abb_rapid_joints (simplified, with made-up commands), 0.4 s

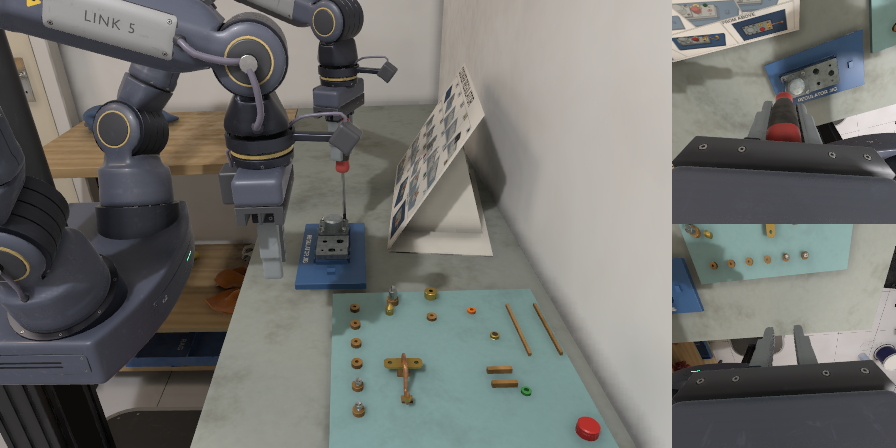R joints -6 9 -6 101 -20 71 6, 406 -276 1047, 0 0 -100, 1 -100 0, 24. L joints -10 29 14 88 -26 74 7, 476 117 1032, 0 0 -100, -42 -91 0, 29. Torso joints 505. Base. Camera 498 -761 1350, -4 88 -47, 100 2 -4
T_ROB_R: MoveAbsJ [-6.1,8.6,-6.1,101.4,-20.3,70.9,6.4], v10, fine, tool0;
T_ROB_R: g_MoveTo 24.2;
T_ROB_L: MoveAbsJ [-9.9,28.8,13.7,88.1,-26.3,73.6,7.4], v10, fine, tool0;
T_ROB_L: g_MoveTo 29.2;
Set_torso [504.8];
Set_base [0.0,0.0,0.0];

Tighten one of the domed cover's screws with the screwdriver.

T_ROB_L: MoveAbsJ [-2.9,29.9,23.6,88.2,-30.9,74.9,-43.7], v100, fine, tool0;
T_ROB_L: g_MoveTo 1.4;
